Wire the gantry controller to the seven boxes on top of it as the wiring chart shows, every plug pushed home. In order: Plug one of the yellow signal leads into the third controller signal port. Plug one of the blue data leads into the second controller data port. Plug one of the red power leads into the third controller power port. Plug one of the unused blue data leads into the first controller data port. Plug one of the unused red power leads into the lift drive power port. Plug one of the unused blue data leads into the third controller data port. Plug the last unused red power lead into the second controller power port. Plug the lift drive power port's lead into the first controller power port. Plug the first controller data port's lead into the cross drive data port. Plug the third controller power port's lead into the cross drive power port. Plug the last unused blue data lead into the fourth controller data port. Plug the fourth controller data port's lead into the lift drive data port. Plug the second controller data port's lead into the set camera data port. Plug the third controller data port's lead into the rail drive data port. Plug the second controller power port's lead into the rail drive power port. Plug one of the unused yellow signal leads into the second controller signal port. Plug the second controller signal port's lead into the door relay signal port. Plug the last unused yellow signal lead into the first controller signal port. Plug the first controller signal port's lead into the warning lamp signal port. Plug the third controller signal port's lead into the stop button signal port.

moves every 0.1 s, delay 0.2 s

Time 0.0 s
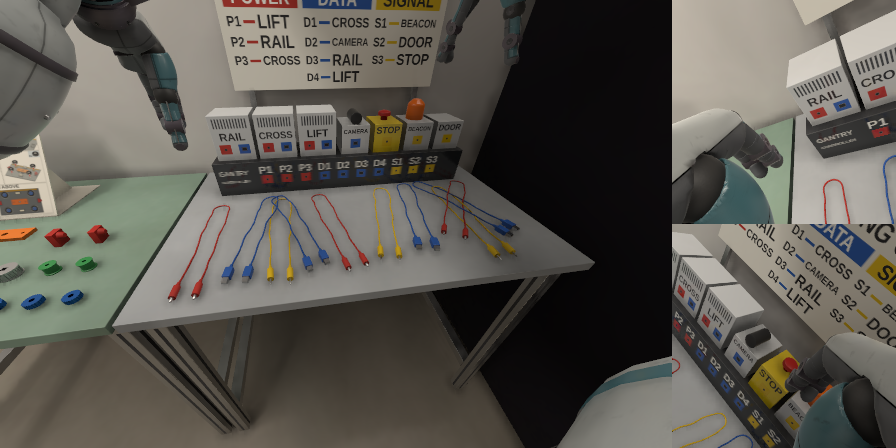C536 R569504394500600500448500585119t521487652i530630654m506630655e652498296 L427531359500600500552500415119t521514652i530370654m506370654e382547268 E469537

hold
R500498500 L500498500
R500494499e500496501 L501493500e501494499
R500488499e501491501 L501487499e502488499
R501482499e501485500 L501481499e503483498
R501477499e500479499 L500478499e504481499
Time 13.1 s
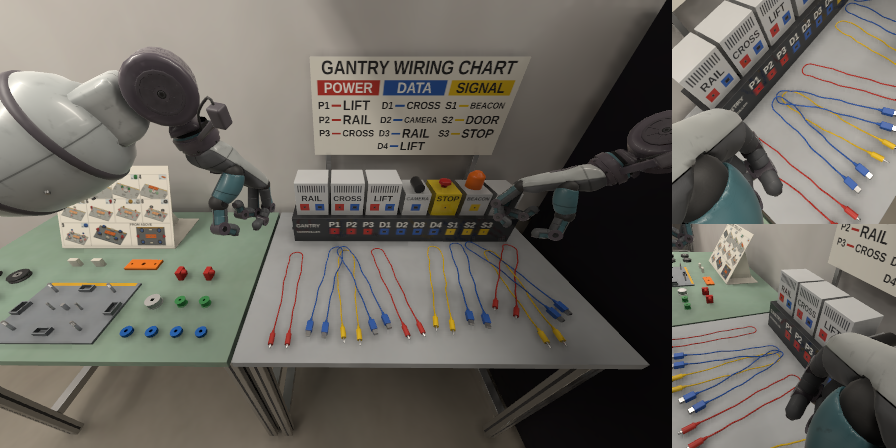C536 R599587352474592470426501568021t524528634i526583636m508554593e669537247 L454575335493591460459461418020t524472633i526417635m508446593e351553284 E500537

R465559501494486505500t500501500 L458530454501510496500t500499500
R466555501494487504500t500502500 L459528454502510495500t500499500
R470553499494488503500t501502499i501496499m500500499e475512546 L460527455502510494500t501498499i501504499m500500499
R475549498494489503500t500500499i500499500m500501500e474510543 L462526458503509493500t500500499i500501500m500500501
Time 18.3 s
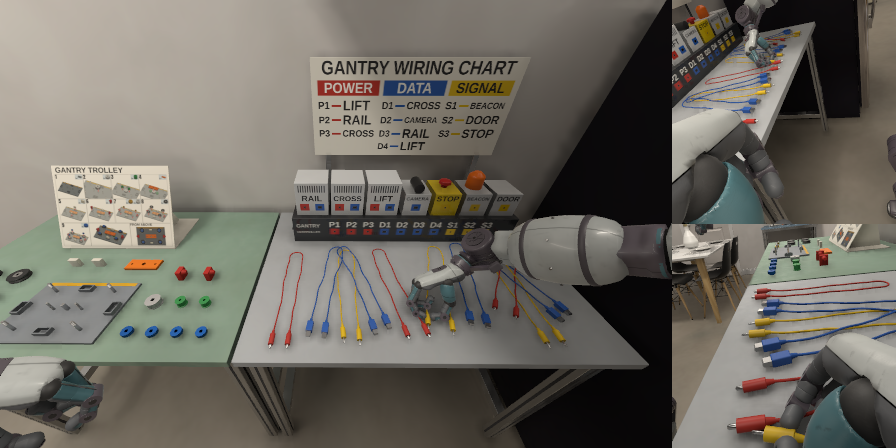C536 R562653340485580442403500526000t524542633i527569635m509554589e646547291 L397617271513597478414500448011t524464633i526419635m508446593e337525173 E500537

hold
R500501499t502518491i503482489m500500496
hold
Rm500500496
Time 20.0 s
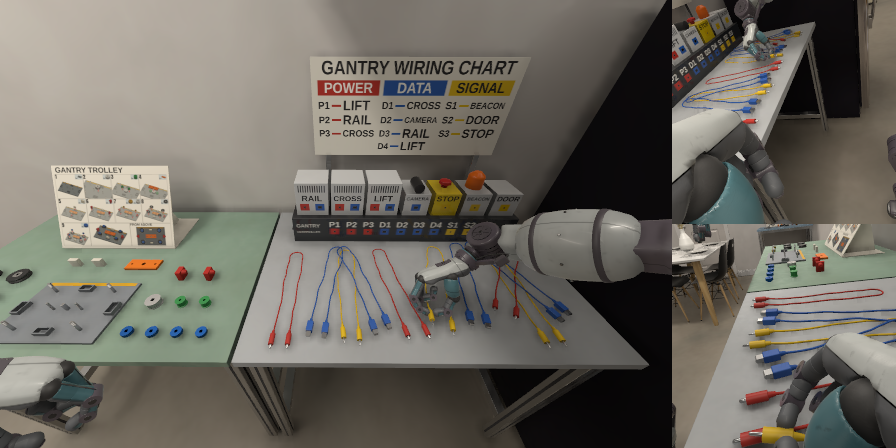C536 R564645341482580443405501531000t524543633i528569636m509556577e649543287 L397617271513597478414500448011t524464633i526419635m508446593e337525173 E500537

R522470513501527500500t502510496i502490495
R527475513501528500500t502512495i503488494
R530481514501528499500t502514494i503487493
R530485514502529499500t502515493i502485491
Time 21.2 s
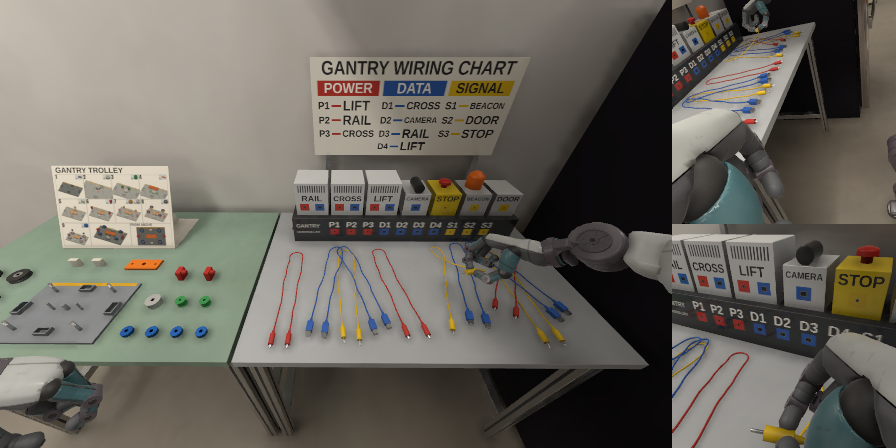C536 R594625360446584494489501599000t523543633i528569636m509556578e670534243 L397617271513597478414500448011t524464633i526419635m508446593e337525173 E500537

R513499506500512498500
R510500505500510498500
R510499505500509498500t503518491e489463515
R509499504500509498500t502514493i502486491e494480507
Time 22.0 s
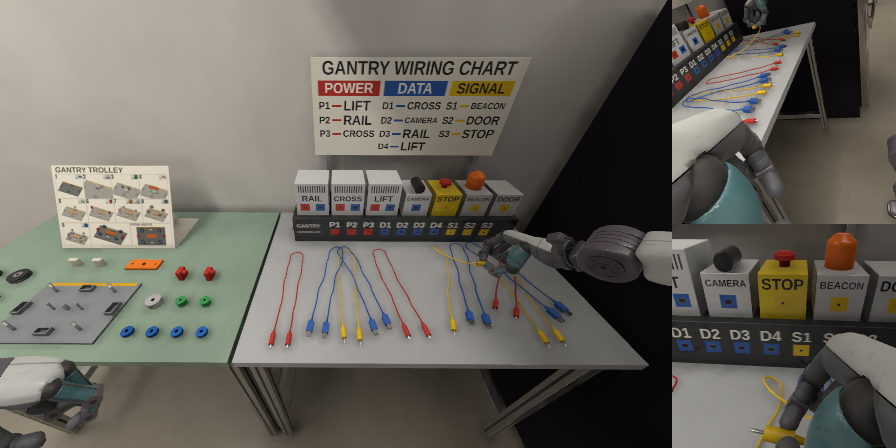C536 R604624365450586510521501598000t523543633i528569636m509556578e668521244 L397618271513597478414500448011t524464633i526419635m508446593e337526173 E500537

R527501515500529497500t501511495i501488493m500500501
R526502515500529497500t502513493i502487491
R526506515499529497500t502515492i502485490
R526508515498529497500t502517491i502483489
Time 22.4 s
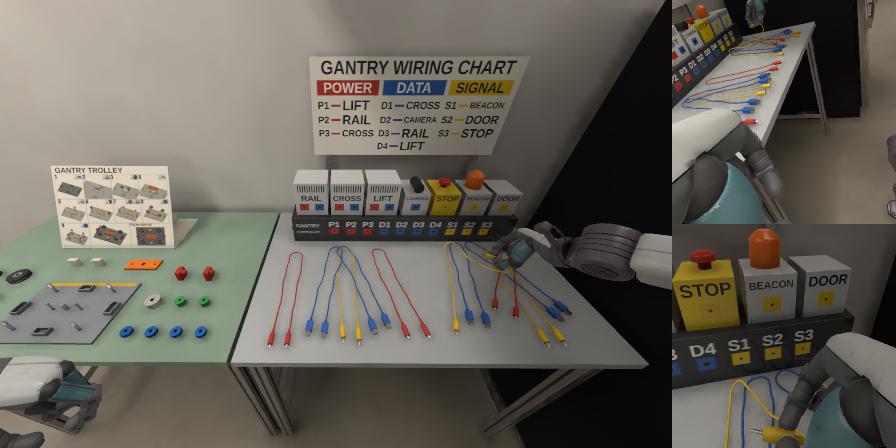C536 R616625372461588528560501580000t523543633i529569636m509556578e670533241 L397617271513597478414500448011t524464633i526419635m508446593e337525173 E500537

R524509515498530497500t502519490i499482488
R523511516498530498500t503518490
R522513517497529498500
R521516520497529498500
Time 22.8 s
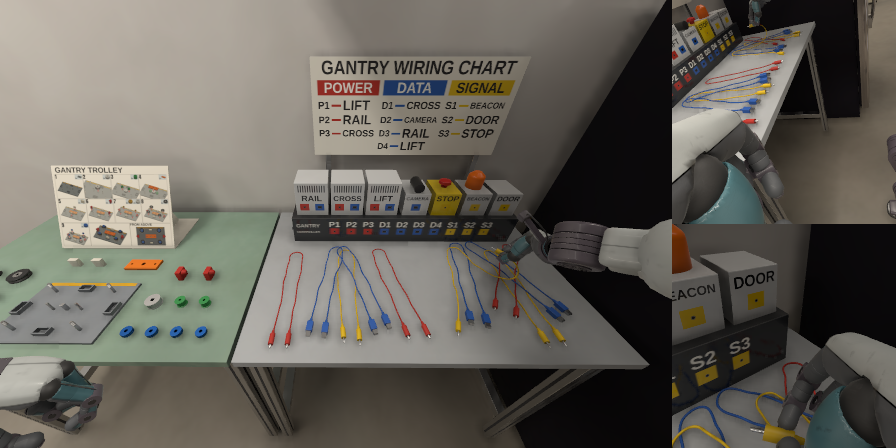C536 R626627378475589539585501553000t522543633i529569636m509556578e667529250 L397617271513597478414500448011t524464633i526419635m508446593e336525173 E500537

R521517524497529498500
R515518528497525498500
R507518529498518499500
R501516529499512499500
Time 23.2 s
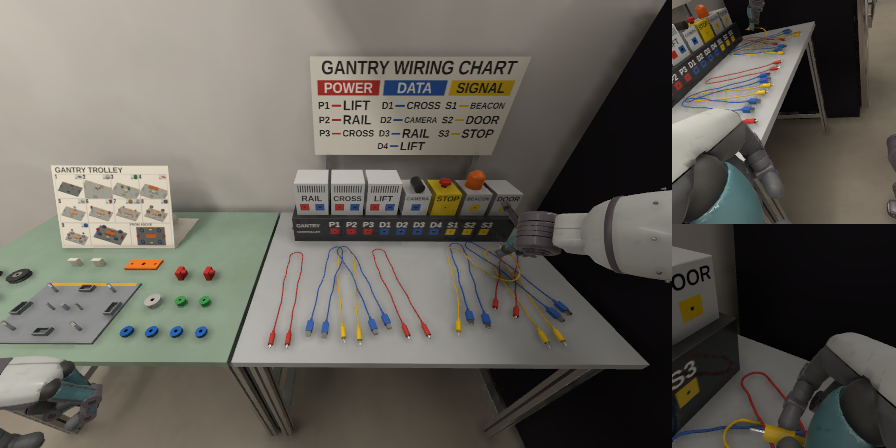C536 R637635389494590543599501511000t522543633i529569636m509556578e655525276 L397617271513597478414500448011t524464633i526419635m508446593e337525173 E500537

R500513527499508499500
R499508526499505499500
R500505523
R501503518
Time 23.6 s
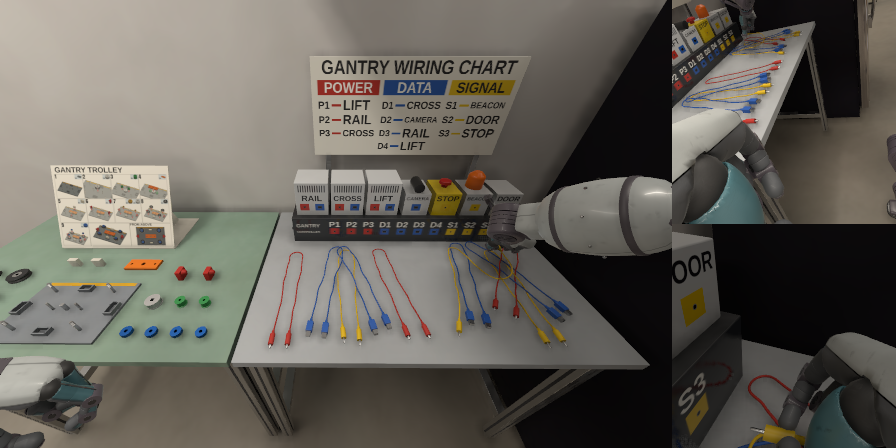C536 R638640401500591542600500498000t522543633i529569636m509556578e644527291 L397617271513597478414500448011t524464633i526419635m508446593e337525173 E500537

R501501512t504517492i502483489
R501501505t504515493i502485490
R500500502t503511495i501488493m500500499
Rt503508496i501491494
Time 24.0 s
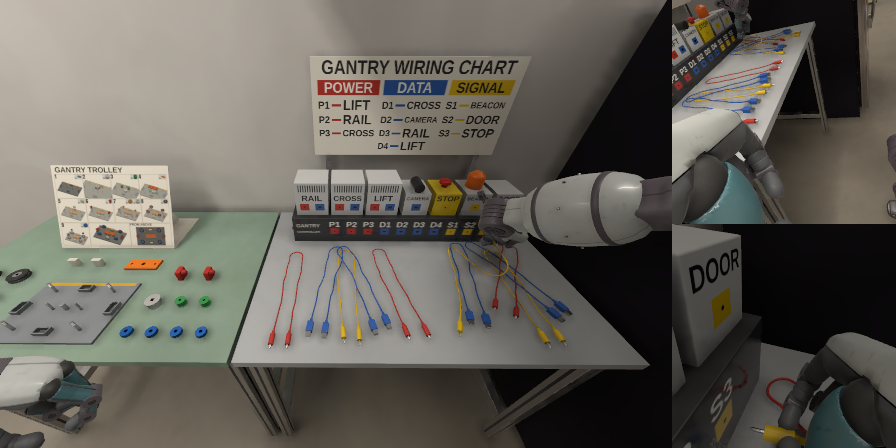C536 R638641406501591541600500498000t522543633i529569636m509556578e641528295 L397617271513597478414500448011t524464633i526419635m508446593e337525173 E500537

hold
Rm500500501
hold
hold
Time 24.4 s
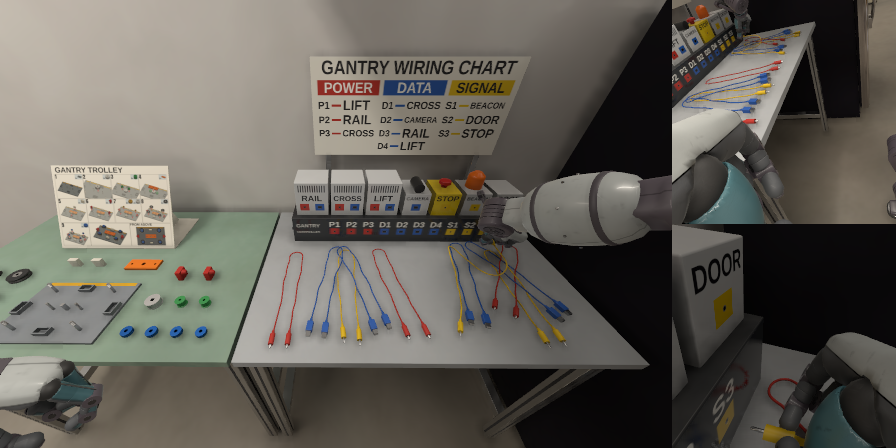C536 R638641407501591542600500498000t523543633i528569636m509556577e640528295 L397617271513597478414500448011t524464633i526419635m508446593e337525173 E500537

hold
hold
R500501504501501500500
R500501508
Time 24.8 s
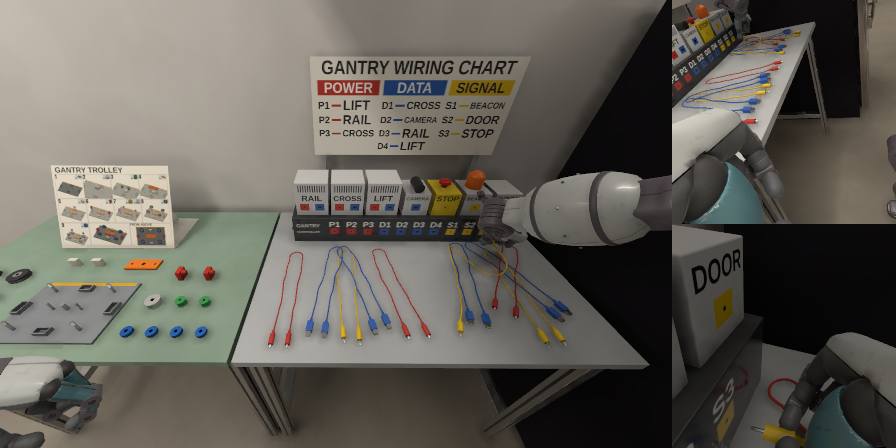C536 R638641407501591542600500498000t523543633i528569636m509556578e640528295 L397617271513597478414500448011t524464633i526419635m508446593e337525173 E500537

R499501511500501500500
R499500511500501500500
R499501509
R499502507
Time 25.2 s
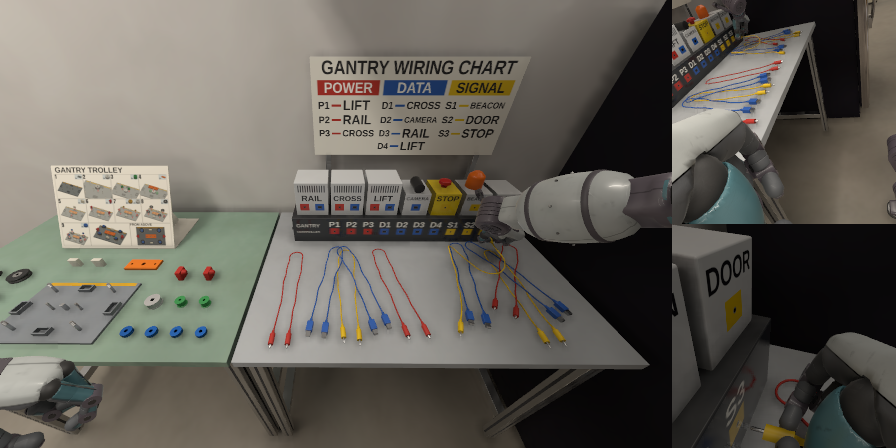C536 R638641410501591542600500496000t523543633i528569636m509556578e639529297 L397617271513597478414500448011t524464633i526419635m508446593e337525173 E500537

R500502507t501508497
R501501507
R500500505
Rt502510496i502488493
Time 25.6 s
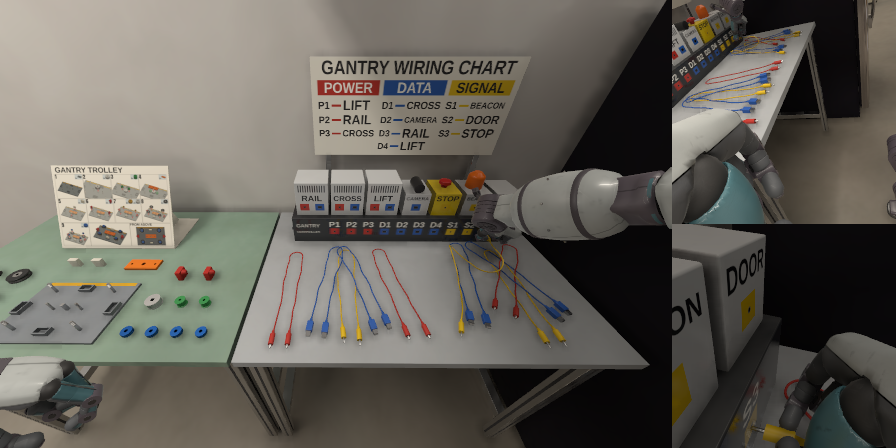C536 R638642413502591542600500496000t523543633i528569636m509556578e636530300 L397617271513597478414500448011t524464633i526419635m508446593e337525173 E500537

Rt502512495i503487492
Rt502514494i503485491
R499499501t502515493i503483489
Rt502516491i501482488
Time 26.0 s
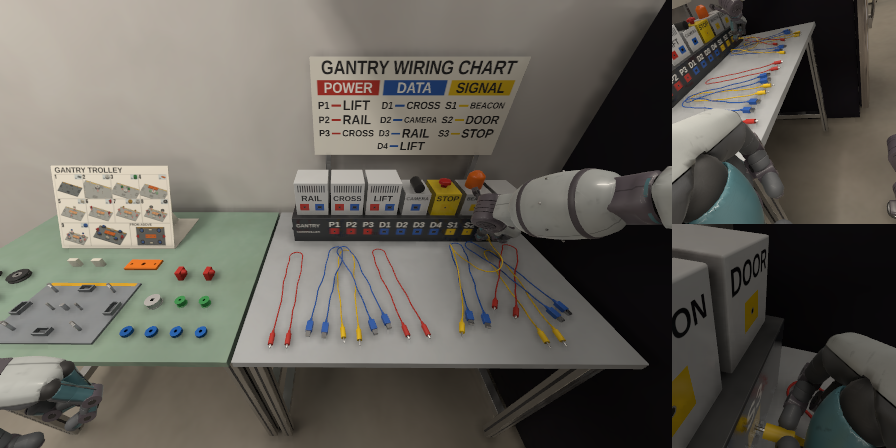C536 R638642414502591542600500496000t523543633i530570636m509556578e636531301 L397617271513597478414500448011t524464633i526419635m508446593e337525173 E500537

hold
hold
Rt503517491i504481487
hold
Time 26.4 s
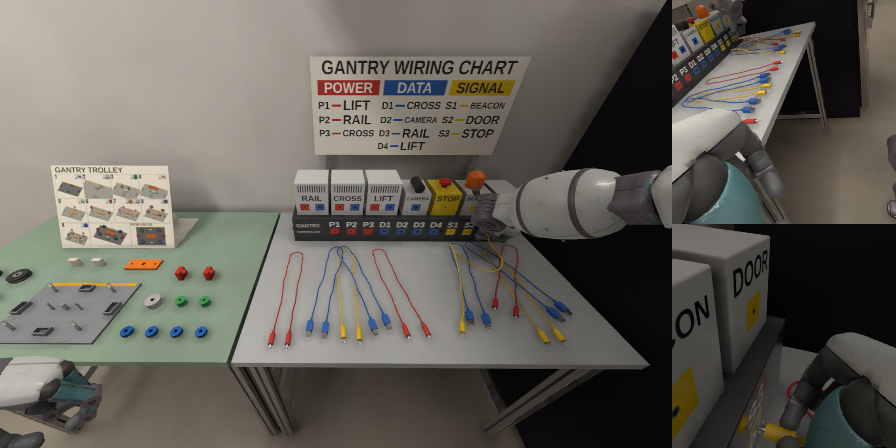C536 R638642414502591542600500496000t523544633i527569636m509556578e636531301 L397617271513597478414500448011t524464633i526419635m508446593e337525173 E500537

R499500502t504516492i504483490
R499500504t504517491i503483489
R498500506t504518491i504482489
R498500507
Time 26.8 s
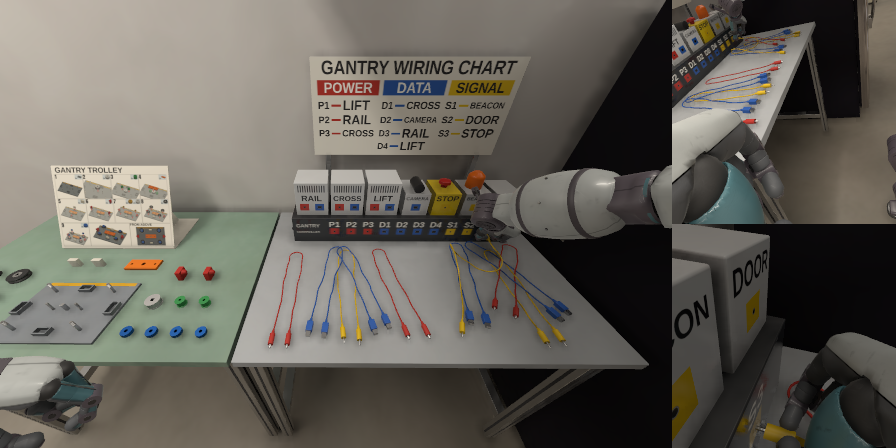C536 R637642414502591542600500496000t522544633i527569636m509556578e635531301 L397617271513597478414500448011t524464633i526419635m508446593e336525173 E500537

R498500508
R498500509
R498501510
R498501511
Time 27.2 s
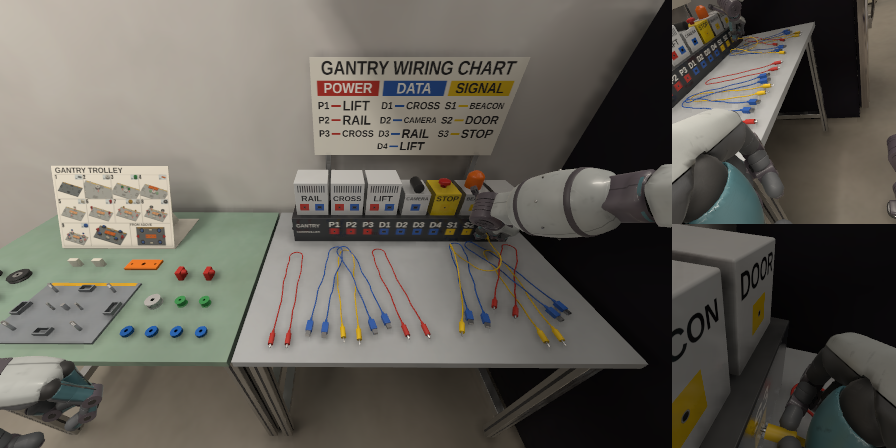C536 R637642416502591542600500496000t522544633i527570636m509556578e634531303 L397617271513597478414500448011t524464633i526419635m508446593e336525173 E500537

R498501511
R498501511
R498502512
hold
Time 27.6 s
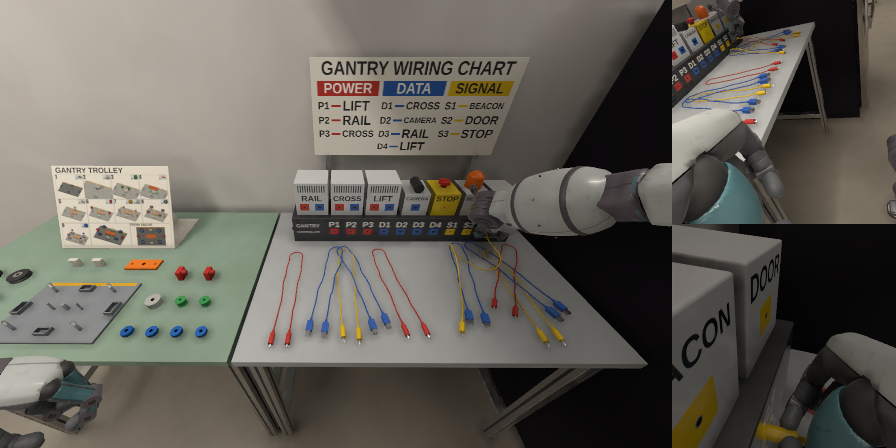C536 R637642418502591542600500495000t521544633i527570636m509556578e633532304 L397617272513597478414500448011t524464633i526419635m508446593e337525174 E500537

hold
hold
R498502508t503509496i502490494
R498502507t501500500i500499500
Rt500499500i500501500
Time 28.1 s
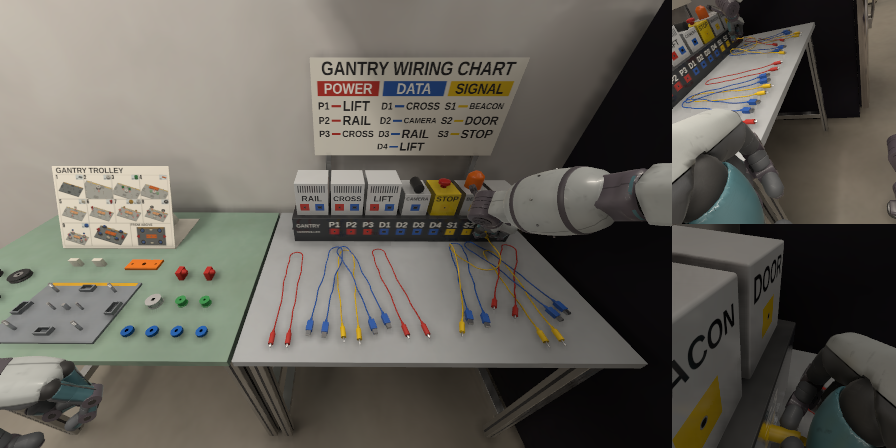C536 R637642418502590543600500495000t519544632i527570637m509556578e633532304 L397617272513597478414500448011t524464633i526419635m508446593e337525174 E500537

R499503506
Rt500498500
Rt500498500i500501500
Rt500494501i499505500m500500501
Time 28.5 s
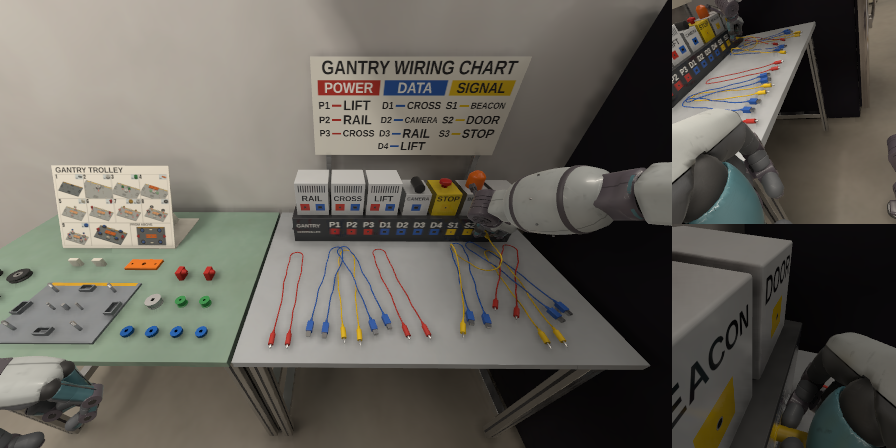C536 R638642419502590543600500496001t520543632i527572636m509556578e633532304 L397617271513597478414500448011t524464633i526419635m508446593e337525173 E500537

Rt502492501i499509499m500499506
Rt503495501i499508499m500500507
Rt504499500i500504499m500500507
Ri500499500m500500507
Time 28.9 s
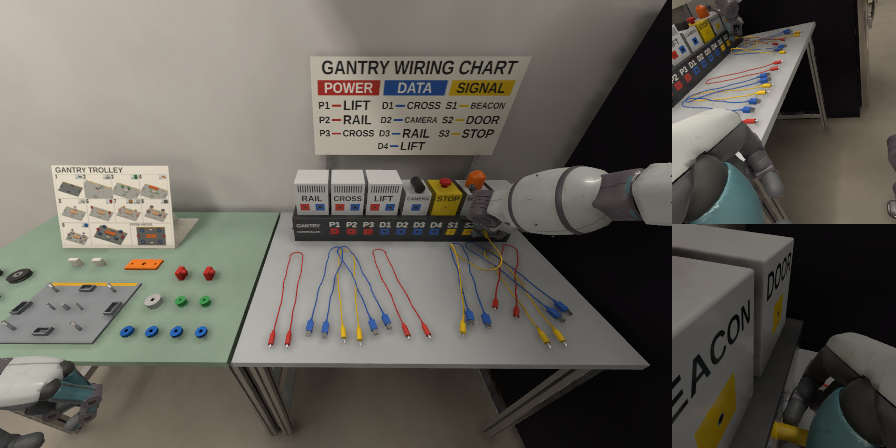C536 R637642419502591542600500496010t520537633i526579636m509555582e632532304 L397617271513597478414500448011t524464633i526419635m508446593e337525173 E500537

Rm500499506
Ri500498500m500499505
R500500499m500499503
hold
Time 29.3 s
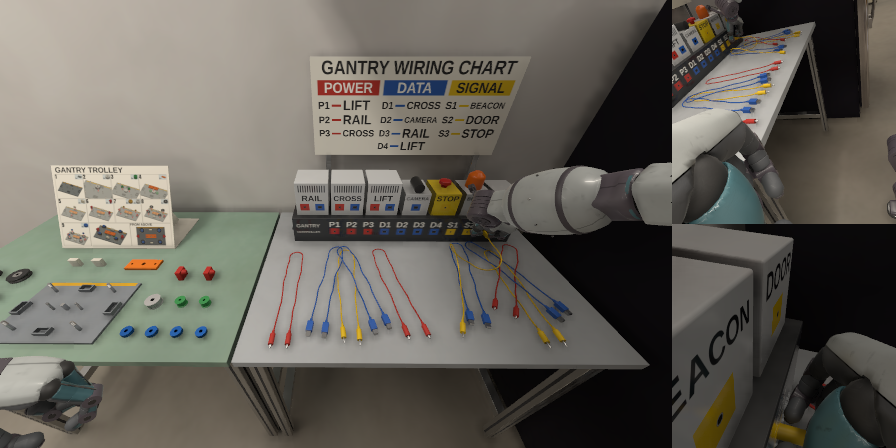C536 R637642419502591542600500496010t524537633i526579636m509555591e632532304 L397617271513597478414500448011t524464633i526419635m508446593e337525173 E500537

Rm500500501
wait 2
R500497499
R500493496
R500489489
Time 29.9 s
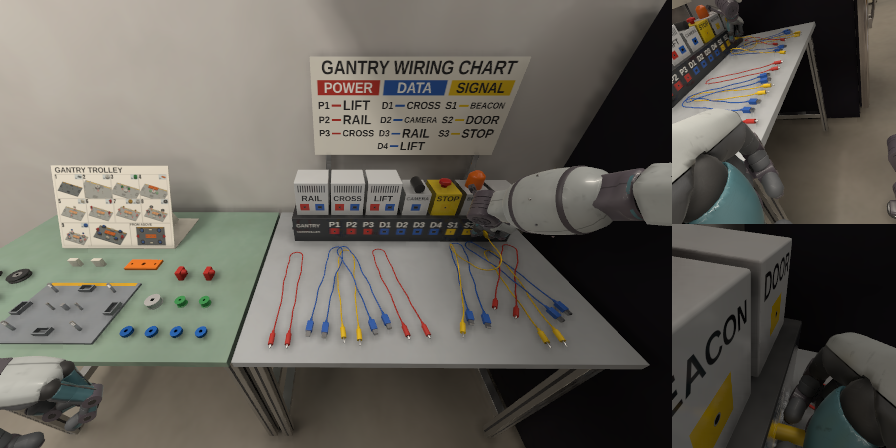C536 R637642419502591542600500496009t524538633i526579635m509554593e633532303 L397617271513597478414500448011t524464633i526419635m508446593e337525173 E500537

R501488481t500498501i500502500
R501488472
R500489466500498500500
R499486461500492500500t501498500i500502500
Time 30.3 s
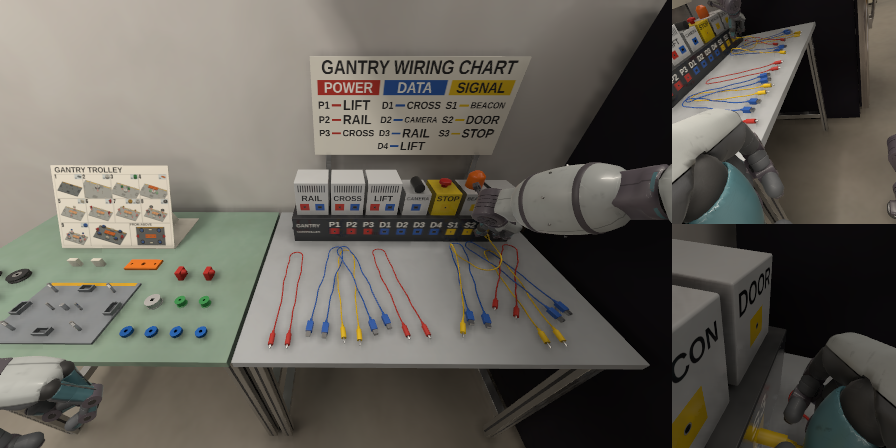C536 R637637411502590543600500496011t524536633i526580635m509554593e638527297 L397617271513597478414500448011t524464633i526419635m508446593e337525173 E500537

R498481459500485500500i500501500
R497476459501478501500t500498500
R497474458501473501500
R497472459501470501500
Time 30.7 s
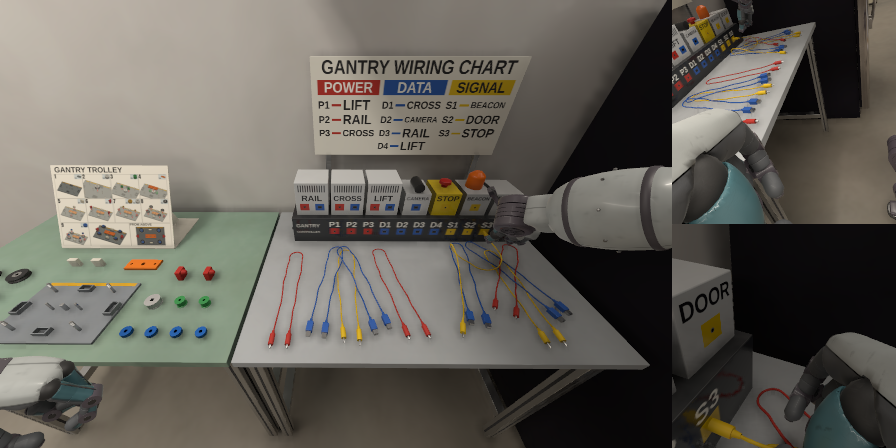C536 R636629395494590543599499516013t524535633i526582635m509554593e653522278 L397617271513597478414500448011t524464633i526419635m508446593e337525173 E500537

R496470462501469501500
R495471466501470502500
R495472470501470502500
R494474472501471502500
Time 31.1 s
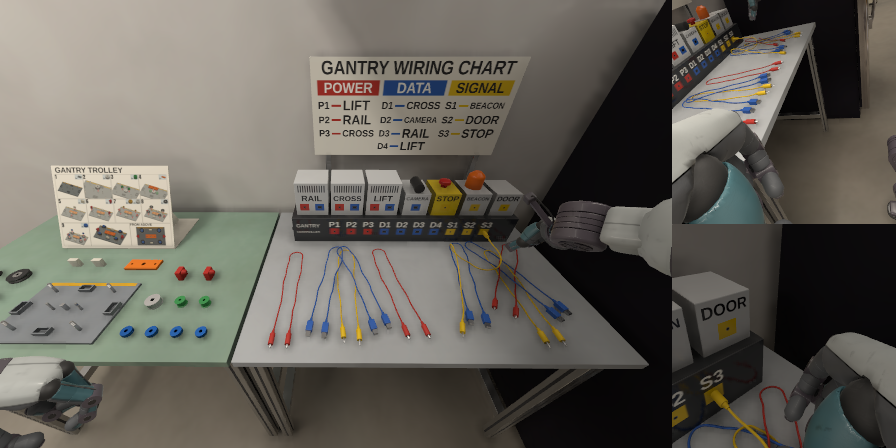C536 R634617379476590537583499555014t524534634i526582635m509554593e668529245 L397617271513597478414500448011t524464633i526419635m508446593e337525173 E500537

R493475472501473502500
R494479477501478502500
R497484483501483502500
R499491491500490501500
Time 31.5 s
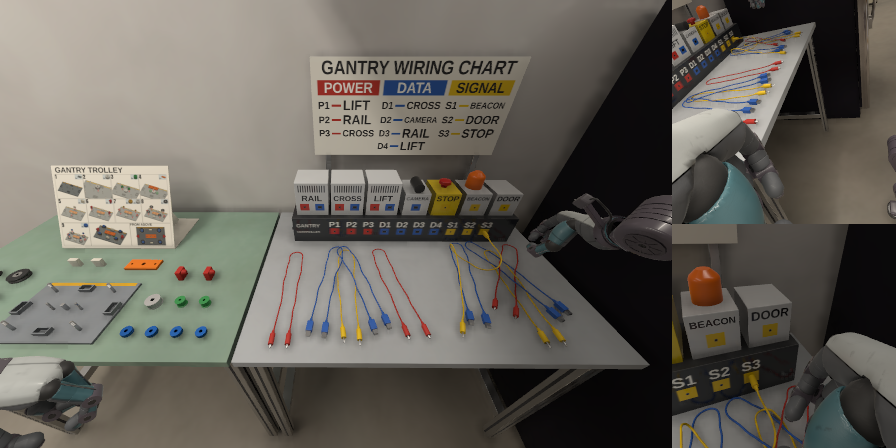C536 R631608368464589528560500580014t524534634i526582635m509554593e673544225 L397617271513597478414500448011t524464633i526419635m508446593e337525173 E500537

R500496497500496501500
hold
hold
hold
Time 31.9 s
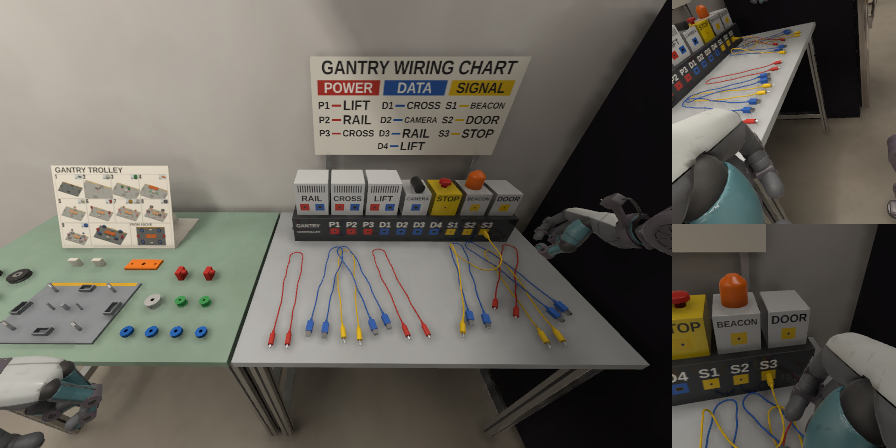C536 R630604364460588524550500586014t524534634i526582635m509554593e673555217 L397617271513597478414500448011t524464633i526419635m508446593e337525173 E500537

hold
hold
R500501501
hold
hold
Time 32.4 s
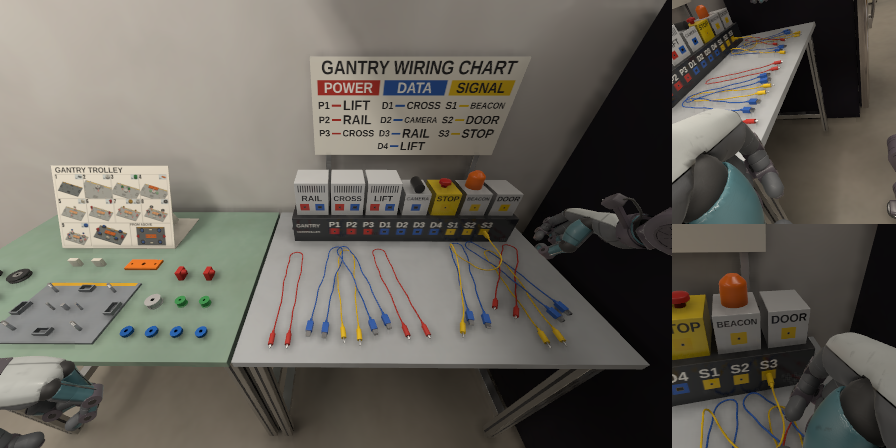C536 R630604364459588524550500586014t524534634i526582635m509554593e673555218 L397617271513597478414500448011t524464633i526419635m508446593e337525173 E500537

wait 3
R500501500
R500501500499499500500
R500502499
R500502499
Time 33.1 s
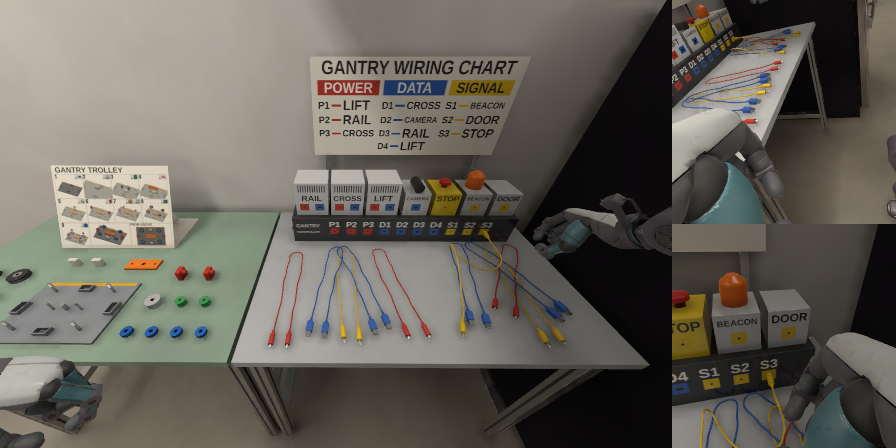C536 R630605364459588523550500587014t524534634i526582635m509554593e673554218 L397617271513597478414500448011t524464633i526419635m508446593e337525173 E500537

R500503499499499500500
R500503499
R500504499499498500500
R499505498498498500500
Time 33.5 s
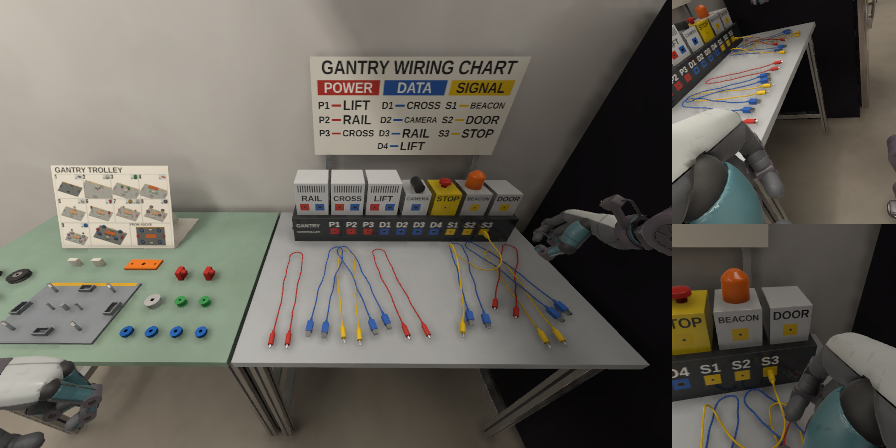C536 R630606364459589521549501587014t524534634i526582635m509554593e673554218 L397617271513597478414500448011t524464633i526419635m508446593e337525173 E500537

R499505498498498500500e500502500
R499505498498498500500e499505502
R500505499498497500500e500504500
R499505499499497500500e500501501
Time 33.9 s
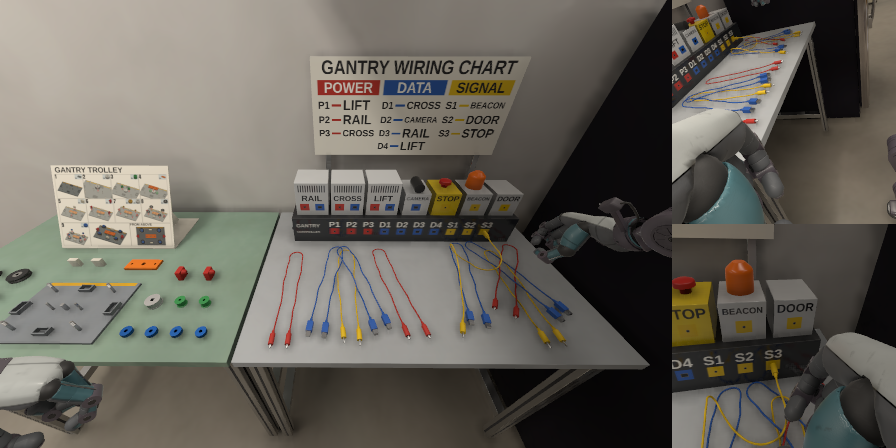C536 R630608363459589518546504589014t524534634i526582635m509554593e673555218 L397617271513597478414500448011t524464633i526419635m508446593e337525173 E500537

R498508497498497500500e500502500
R498506498498497500500e499505503
R498506498498496500500e499504504
R498507498498496500500e500502502
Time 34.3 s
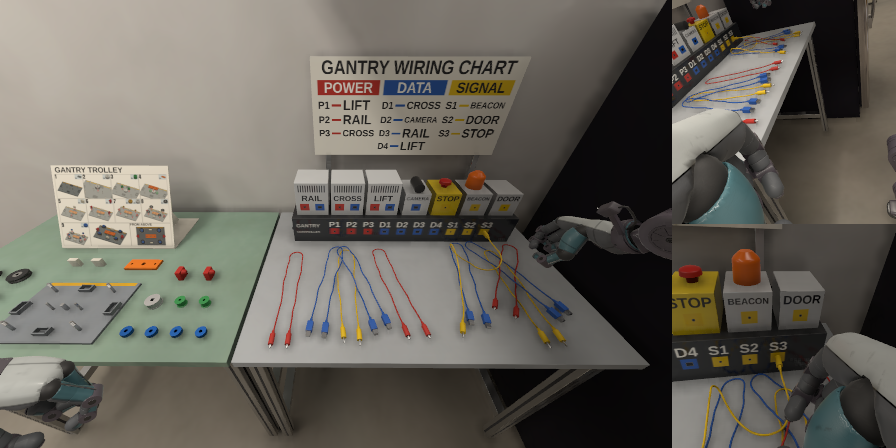C536 R629611362458590514542506591014t524534634i526582635m509554593e673556219 L397617271513597478414500448011t524464633i526419635m508446593e337525173 E500537

R498508497497496500500e500502502
R497507497497495500500e499506504
R496506498498495501500e499504504
R496508498498495501500e500501502
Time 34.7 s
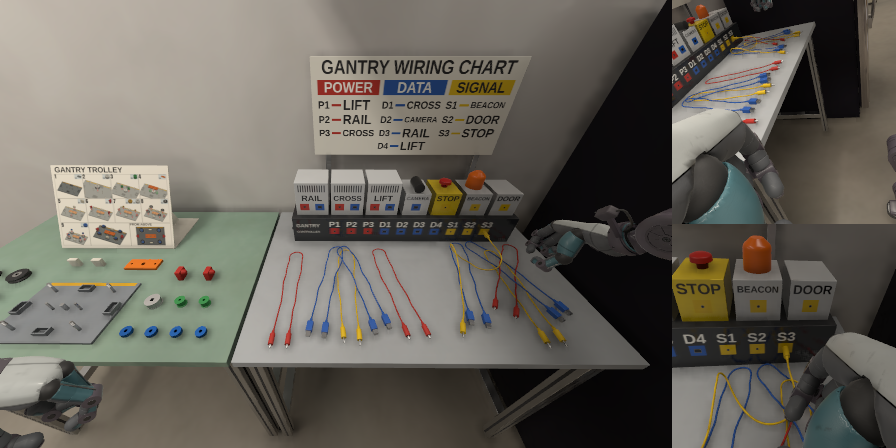C536 R628613361457590508537509592014t524534634i526582635m509554593e673556220 L397617271513597478414500448011t524464633i526419635m508446593e337525173 E500537

R496508497498495500500e499503505
R495507498498494500500e499506505
R495507498498494501500e499504506
R495508497498494501500e499503506
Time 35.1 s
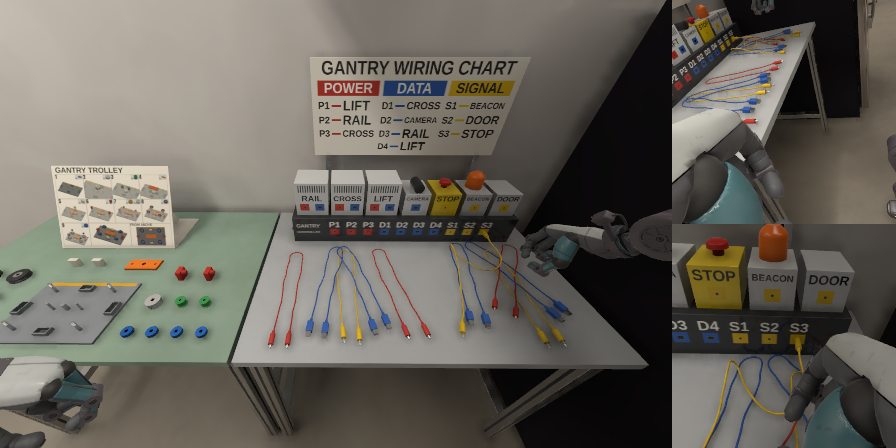C536 R626617359456590502529512595014t524534634i526582635m509554593e673559222 L397617271513597478414500448011t524464633i526419635m508446593e336526173 E500537

R494506498498493501500e499503506
R493507498498493501500e499503507
R493506498498493501500e499503507
R493506498498493501500e499503507
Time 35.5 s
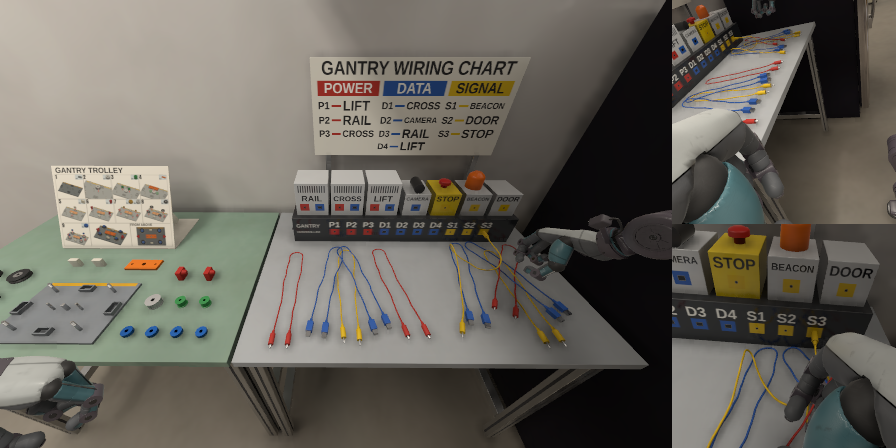C536 R623620358455589495519515597014t524534634i526582635m509554593e672560224 L397617271513597478414500448011t524464633i526419635m508446593e336526173 E500537

R493505499499493501500e499502507
R493505499499493501500e499502507
R493504499499492501500e499501508
R493504498499492501500e499501507
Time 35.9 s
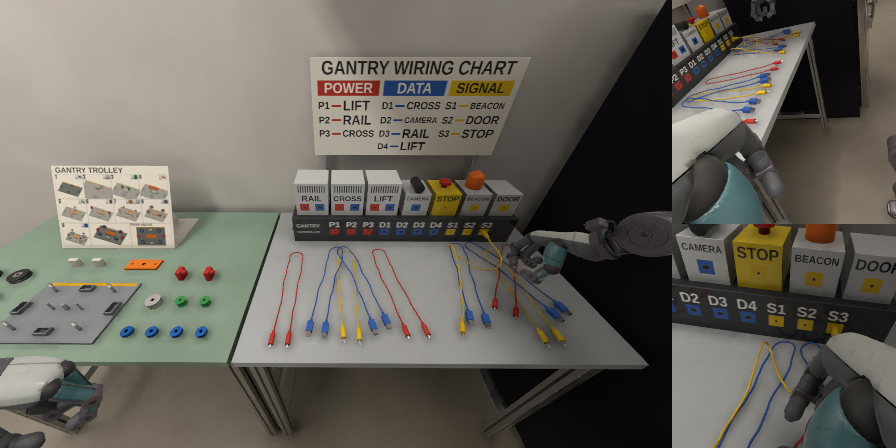C536 R620622357455589488509518598014t524534634i526582635m509554593e672561227 L397617271513597478414500448011t524464633i526419635m508446593e336526173 E500537

R493503499499492501500e499501507
R492503499499492502500e499500508
R492502500500492502500e499500508
R493502500500492501500e499500508
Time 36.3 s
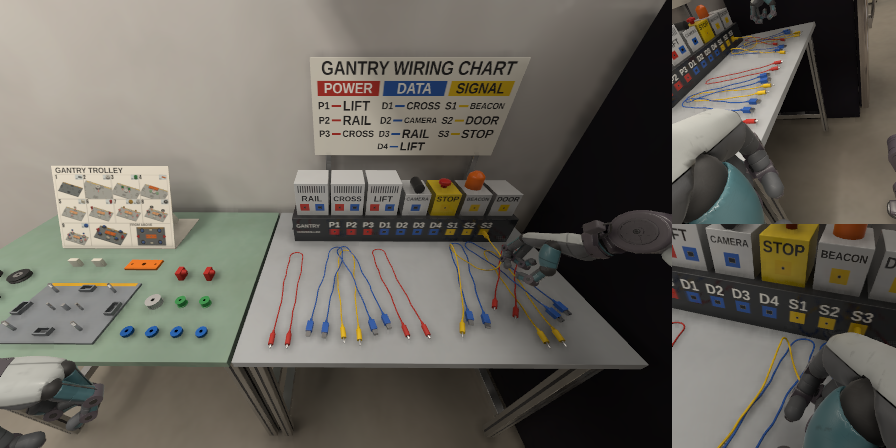C536 R618624356456588482498519598014t524534634i526582635m509554593e672562229 L397617271513597478414500448011t524464633i526419635m508446593e336526173 E500537

R493501500500492501500e499499508
R493500500500492502500e499499508
R493500500501492502500e499498508
R494500500501492501500e499498508
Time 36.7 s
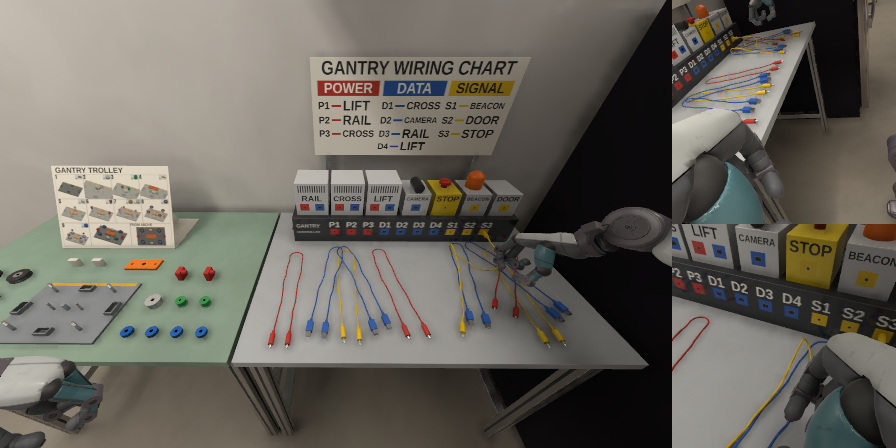C536 R614624356457587476484519597014t524534634i526582635m509554593e671561234 L397617271513597478414500448011t524464633i526419635m508446593e336526173 E500537

R494499500501492501500e499498508
R494498500501492502500e499498508
R495498500501492502500e499497508
R496498501501493501500e499496508
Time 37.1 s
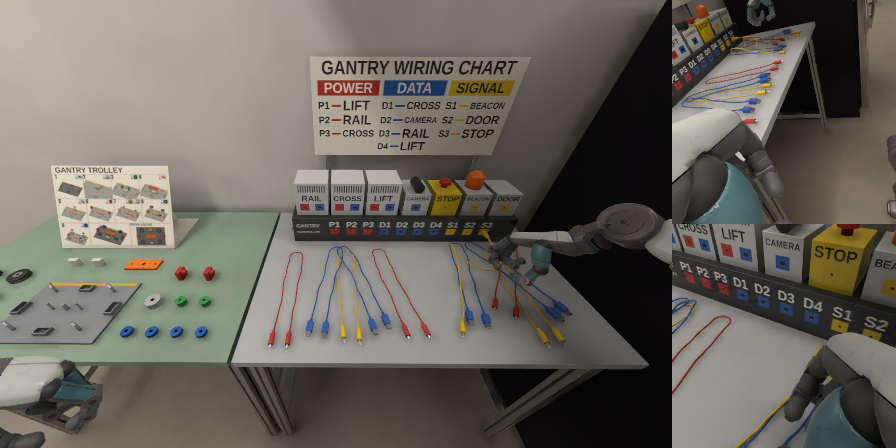C536 R612624356458587473474517595014t524534634i526582635m509554593e671560236 L397617271513597478414500448011t524464633i526419635m508446593e337525173 E500537

R496498501501493501500e499495507
R496497501502493501500e499496507 L500500500
R497496501502493501500e499496507
R497497501502493501500e499496507
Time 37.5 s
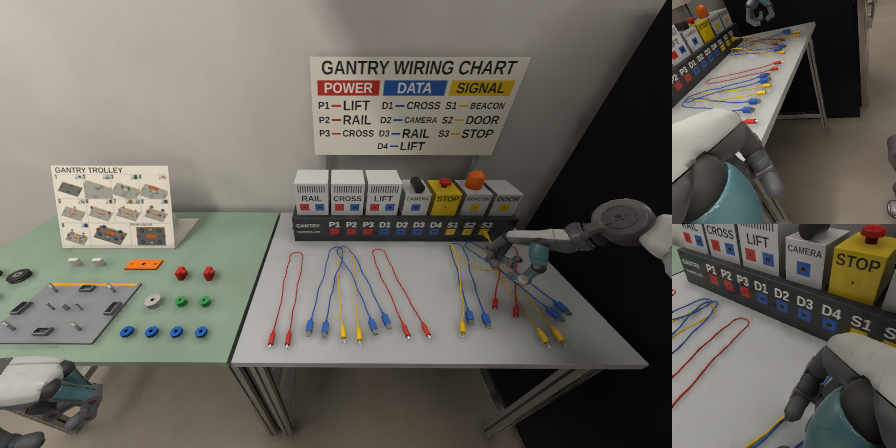C536 R610623356459586470464515592014t524534634i526582635m509554593e670559239 L397617271513597478414500448011t524464633i526419635m508446593e337526173 E500537

R498496501502494501500
R498496501501494501500e499495506
R499496501501494501500e499493506
R499495502502495501500e499493507
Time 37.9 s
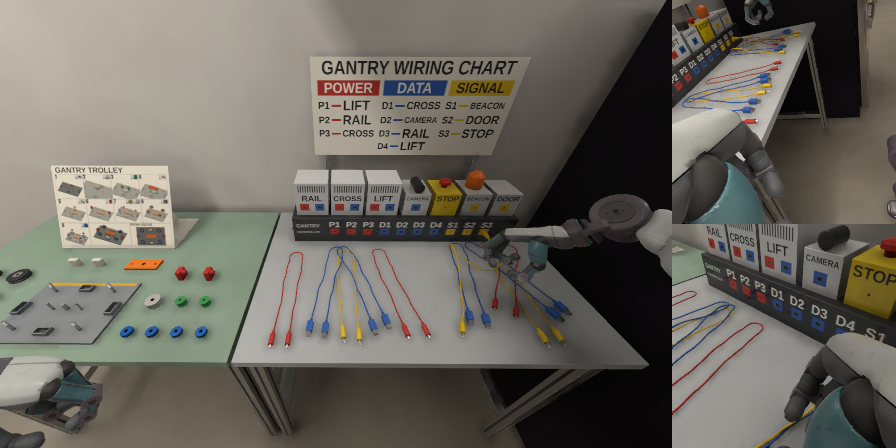C536 R609621356461587469455511588014t524534634i526582635m509554593e670557242 L397617271513597478414500448011t524464633i526419635m508446593e337525173 E500537

R499496501502495501500e500495503
R499496501502495501500e499496505
R500495501502495501500e499496505
R500495501502496501500e499495505
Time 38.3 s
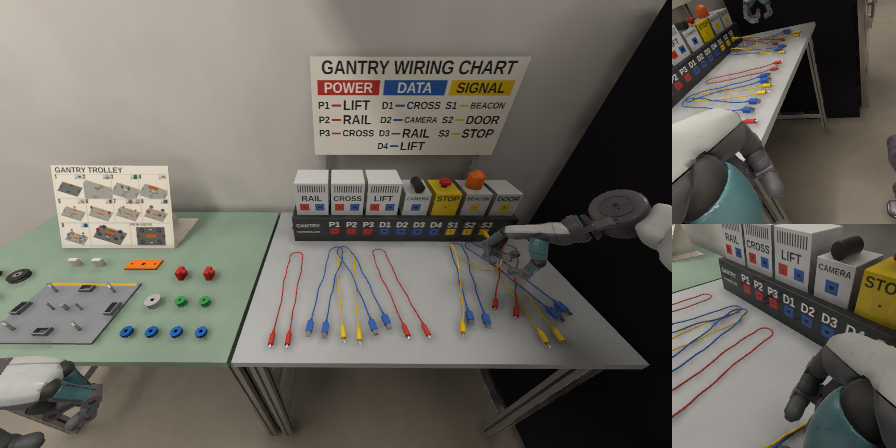C536 R608619356462587468448508585014t524534634i526582635m509554593e669554244 L397617271513597478414500448011t524464633i526419635m508446593e337525173 E500537

R500497500502496501500e500494503
R500495501502496501500
R501496501501497501500
R501496501501497501500e499496504
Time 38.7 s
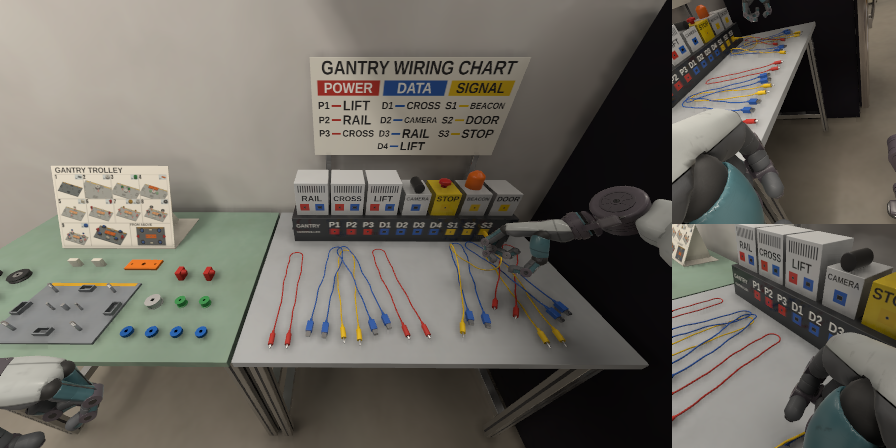C536 R609617357463588469442505581014t524534634i526582635m509554593e669552246 L397617271513597478414500448011t524464633i526419635m508446593e337525173 E500537

R501496501502497501500e499494504
R501496501502497500500e500493501
R501498501501498500500
R501498501501498500500
